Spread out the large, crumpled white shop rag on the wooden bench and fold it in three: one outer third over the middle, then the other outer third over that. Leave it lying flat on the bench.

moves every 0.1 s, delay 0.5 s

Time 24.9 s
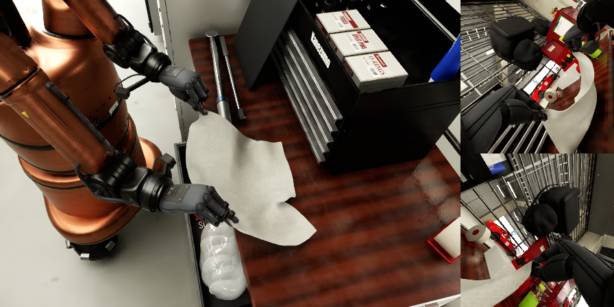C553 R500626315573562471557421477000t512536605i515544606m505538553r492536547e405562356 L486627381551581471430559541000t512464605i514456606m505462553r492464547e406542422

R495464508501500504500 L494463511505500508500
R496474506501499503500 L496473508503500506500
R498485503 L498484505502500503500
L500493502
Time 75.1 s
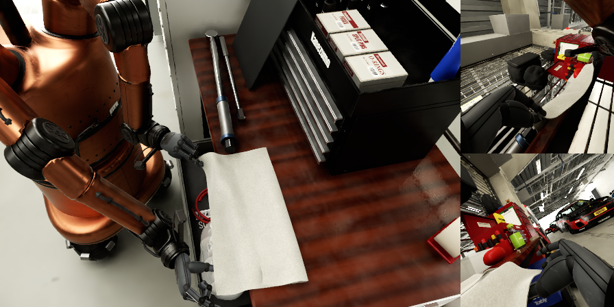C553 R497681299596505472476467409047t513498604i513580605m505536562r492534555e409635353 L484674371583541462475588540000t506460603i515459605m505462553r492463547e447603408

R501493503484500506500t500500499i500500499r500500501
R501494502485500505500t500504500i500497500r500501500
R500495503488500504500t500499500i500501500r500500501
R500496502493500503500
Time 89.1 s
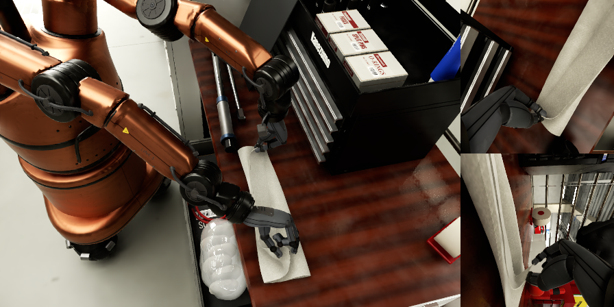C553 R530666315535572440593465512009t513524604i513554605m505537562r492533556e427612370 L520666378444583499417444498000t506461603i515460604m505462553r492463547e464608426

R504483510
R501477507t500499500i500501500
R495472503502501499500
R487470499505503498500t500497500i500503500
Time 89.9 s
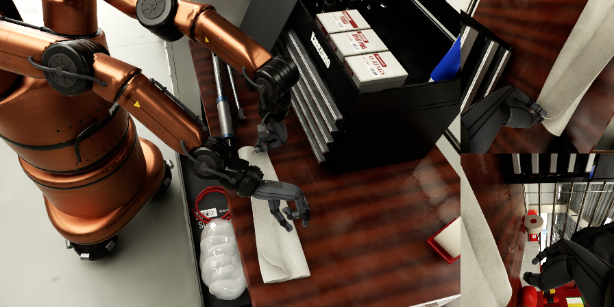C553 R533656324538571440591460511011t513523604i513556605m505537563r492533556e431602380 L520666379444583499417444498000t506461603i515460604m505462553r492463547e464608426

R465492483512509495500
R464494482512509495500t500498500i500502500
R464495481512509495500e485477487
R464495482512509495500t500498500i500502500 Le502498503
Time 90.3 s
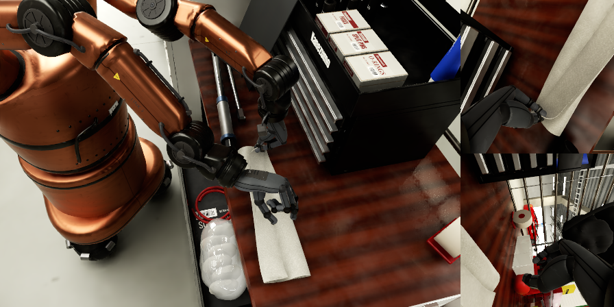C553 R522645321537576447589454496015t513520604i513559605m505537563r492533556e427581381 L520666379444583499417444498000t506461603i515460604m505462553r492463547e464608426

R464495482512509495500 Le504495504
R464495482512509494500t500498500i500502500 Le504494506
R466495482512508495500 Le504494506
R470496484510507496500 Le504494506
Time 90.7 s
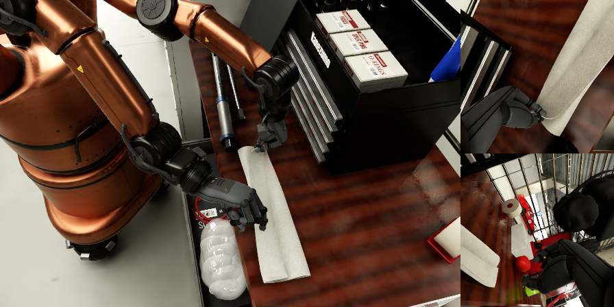C553 R506642313537582456583450475018t512518604i513561605m505537563r492533556e421569375 L520666379444583499417444498000t506461603i515460604m505462553r492463547e464608426

R480497490507505497500 Le504494506
R490499496 Le504494506
R497499498501501500500 Le504494506
R499500499 Le504494506
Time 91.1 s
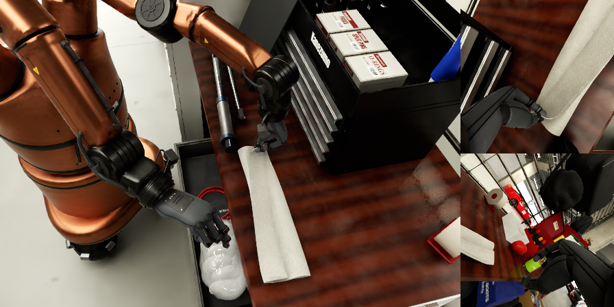C553 R491640306539586467574449456021t512516604i513563605m505537563r492533556e412560368 L520666379444583499417444498000t506461603i515460604m505462553r492463547e464609425

R500500500500500500500 Le504494506
Le504494506
Le504494506
Le504494506
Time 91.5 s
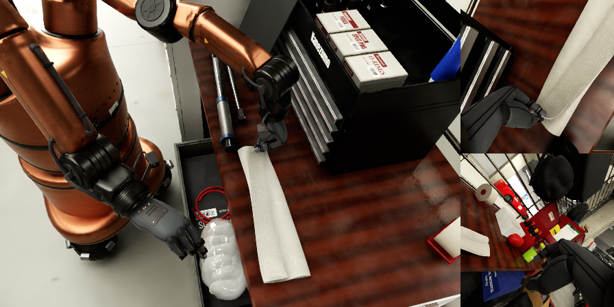C553 R485640303540587470570450449021t512516604i513563605m505537563r492533556e409558365 L520666379444583499417444498000t506461603i515460604m505462553r492463547e464609425

L500499499e502496502
L500495497500500497500e511480514
L496491498500501495500e518463528
L491486499500502491500
L487481497500502487500
L483479494500502485500
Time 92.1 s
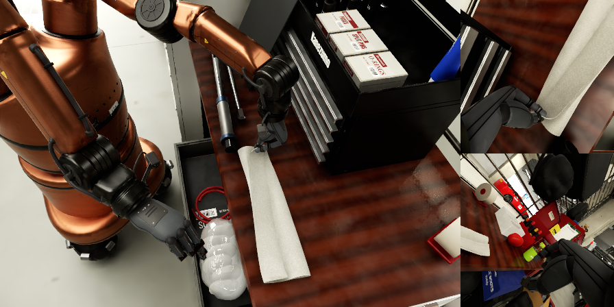C553 R485640303540587470570450449021t512516604i513563605m505537563r492533556e409558365 L520666378444583499417444498000t506461603i515460604m505462553r492463547e464608426

L479481493500502485500
L477484493500502485500
L476486493500502486500
L475490493500502488500
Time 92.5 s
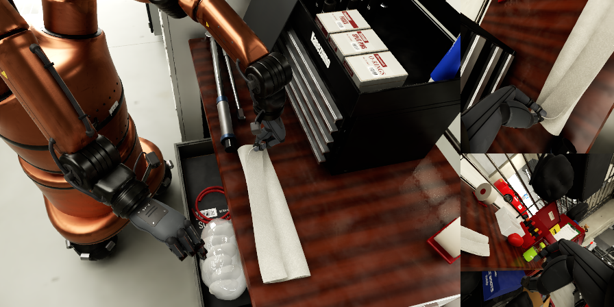C553 R485640303540587470570450449021t512516604i513563605m505537563r492533556e409558364 L518661377456590501410456499000t506461603i515460604m505462553r492463547e470590437

L476493493500502490500
L481495494500501493500
L487497496500501496500
L494499498
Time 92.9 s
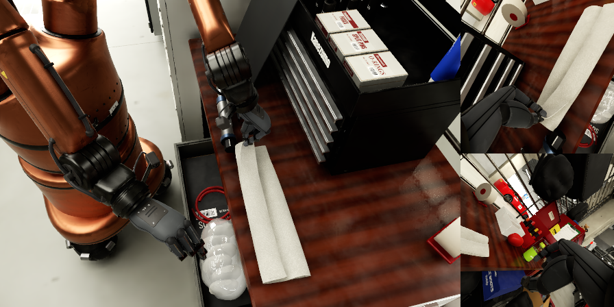C553 R485640303540587470570450449021t512516604i513563605m505537563r492533556e409558364 L510654374475597501403475502000t506461603i515460604m505462553r492463547e466572439

L498500500
hold
hold
hold
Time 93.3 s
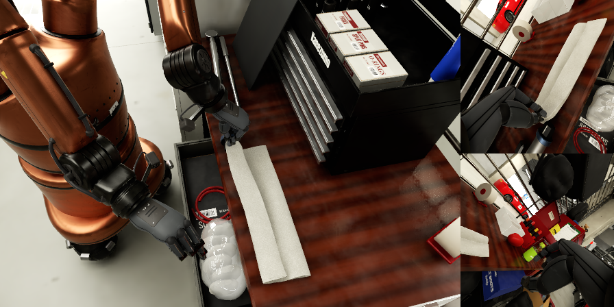C553 R485640303540587470570450449021t512516604i513563605m505537563r492533556e409558364 L501652371488599501401488505000t506461603i515460604m505462553r492463547e461566437

hold
hold
L500499500500500499500
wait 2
R502503510499497497500t500497500i499502500
R504508521498494494500
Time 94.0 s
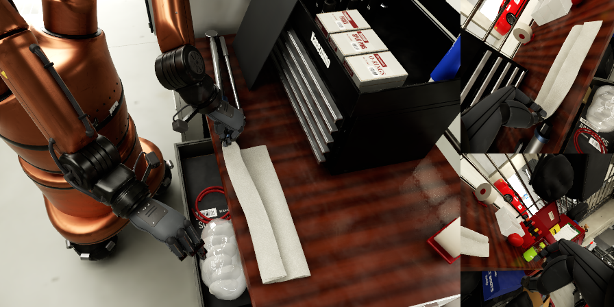C553 R485640303540587470570450449021t512516604i513563605m505537563r492533556e409558364 L500652371489599501401489505000t506461603i515460604m505462553r492463547e461566437

R507513531496491491500i500502500
R509517539495488489500
R510518544495487488500
R510518544495487487500
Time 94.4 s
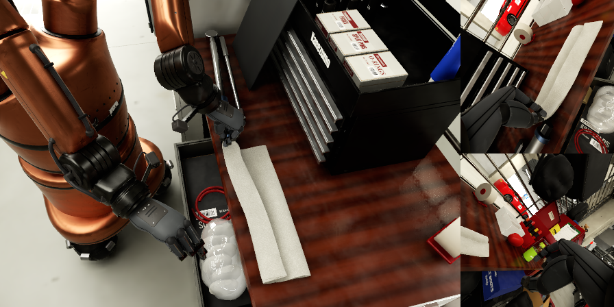C553 R486640305542586470570449450022t512516604i513564605m505537563r492533556e409558364 L500652371490599501401490505000t506461603i515460604m505462553r492463547e460566437

R510519543495487487500
R510519542495487488500
R511519537496489490500e517530508
R512519531497492492500
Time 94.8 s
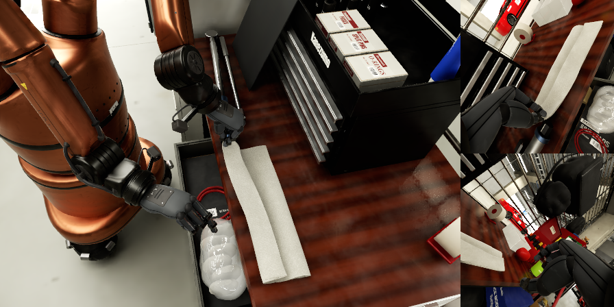C553 R490647321559576473568435466025t512513604i513565605m505537563r492533556e413564365 L500652371490599501401490505000t506461603i515460604m505462553r492463547e460566437

R513519526498494494500
R514518522498495495500
R517514515
R519508508499499499500
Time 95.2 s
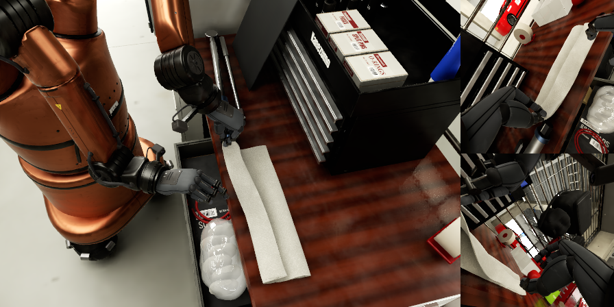C553 R496656341577562481559421484025t512513604i513566605m505537563r492533556e421576367 L500652371490599501401490505000t506461603i515460604m505462553r492463547e460566437

R520504504
R520501500t500504500i500495500
R516500494t500505500i500496500m500500499r500500499
R512500489500501500500t500504500r500501500
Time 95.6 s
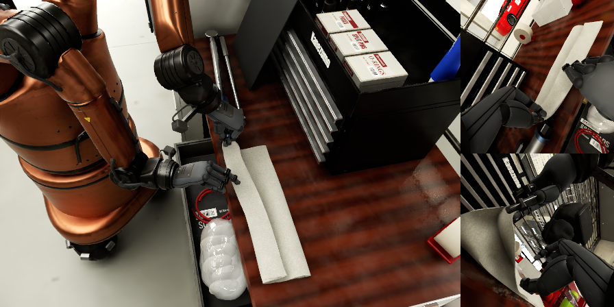C553 R502663349581557484556418489025t512513604i513566605m505537563r492533556e425588370 L500652371490599501401490505000t506461603i515460604m505462553r492463547e460566437

R508500486500502501500t500504500i500497500
R506500484501502501500t500499500i500501500
R506499483501502501500t500504499i500495499r500500499
R506500483500502501500t500499500i499500500m500500501r500499500
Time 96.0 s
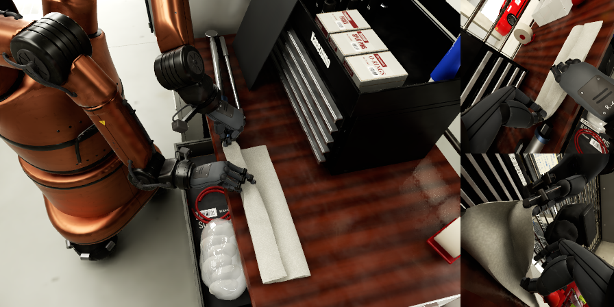C553 R511664348581556484555417490021t512516604i513562605m505537562r492533555e427592371 L500652371490599501401490505000t506461603i515460604m505462553r492463547e460566437

R505499483500503501500i500501500
R505499484
R504499487500502501500
R503500491
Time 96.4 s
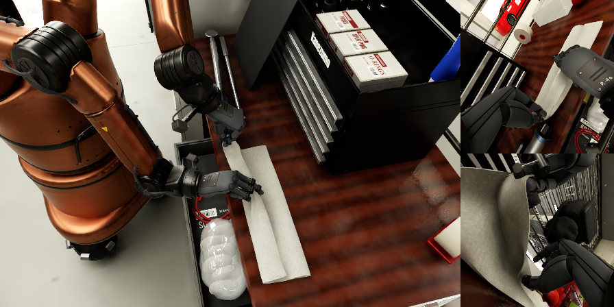C553 R514664342580557483556418488018t512518604i513560605m505537562r492534555e426595369 L500652371490599501401490505000t506461603i515460604m505462553r492463547e460566437

R501500496
R500500499
hold
R500499500
